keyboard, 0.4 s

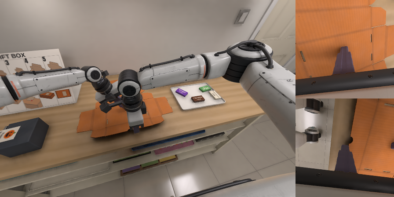R -52 442 243, 0 100 -1, -26 1 97, 0. L -121 464 391, 38 92 12, 89 -40 23, 0. Base. Camera 1329, 0 71 71, 100 0 0

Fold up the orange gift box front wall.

R> a2 r22 w32 k1 j3 L> d1 w1
